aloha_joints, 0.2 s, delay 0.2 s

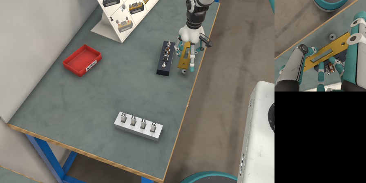R joints 53 54 93 0 32 -56, 401 -448 933, 0 0 -100, 100 4 0, 48, tips 0 -23 146, 112 -37 130, 19 32 151, -19 32 151, -110 -36 132. Torso joints 863. Base. Camera 305 443 1783, 21 -57 -80, -94 -35 0
[0.922, 0.947, 1.624, 0.004, 0.567, -0.969, 0.31, 0.000, -0.023, 0.146, 0.112, -0.037, 0.130, 0.019, 0.032, 0.151, -0.019, 0.032, 0.151, -0.110, -0.036, 0.132, 0.863, 0.000, 0.000, 0.000]

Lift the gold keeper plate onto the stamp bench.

[0.938, 1.007, 1.615, 0.004, 0.518, -0.976, 0.21, 0.000, -0.005, 0.137, 0.113, -0.037, 0.129, 0.017, 0.020, 0.148, -0.015, 0.019, 0.148, -0.113, -0.037, 0.129, 0.863, 0.000, 0.000, 0.000]
